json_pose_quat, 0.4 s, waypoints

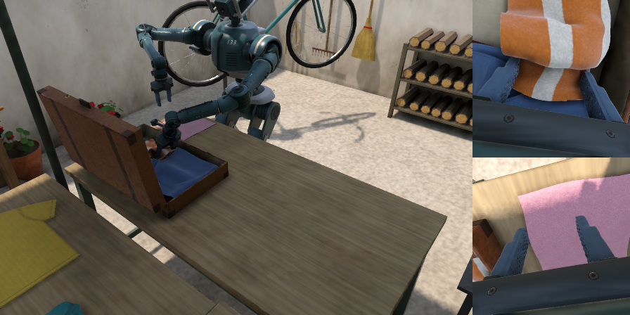R 360 -212 133, 1 0 -100, -100 -4 -1, 59. L 584 57 48, 2 -40 -92, -100 -4 0, 75. Base. Camera 1440 1313 1013, -60 -57 -56, -67 74 -2
{"right": {"position": [0.360, -0.212, 0.133], "rotation": [0.004, -0.720, 0.694, -0.002], "gripper": 0.059}, "left": {"position": [0.584, 0.057, 0.048], "rotation": [0.140, 0.706, -0.679, 0.146], "gripper": 0.075}, "base": [0.000, 0.000, 0.000]}

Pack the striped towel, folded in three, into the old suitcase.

{"left": {"position": [0.574, 0.056, 0.137], "rotation": [0.050, 0.721, -0.690, 0.049]}}
